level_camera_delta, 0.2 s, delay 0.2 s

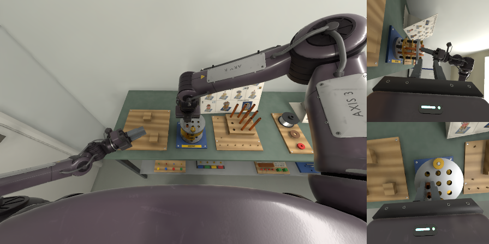R 21 536 375, 1 97 24, 100 0 -2, 13. L -195 511 288, 88 0 48, 0 -100 0, 28. Base. Head 0 56. Camera 1562, 0 83 56, 100 0 0

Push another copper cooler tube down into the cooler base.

R500508500500500500515 L500500500500500500500 B500500500
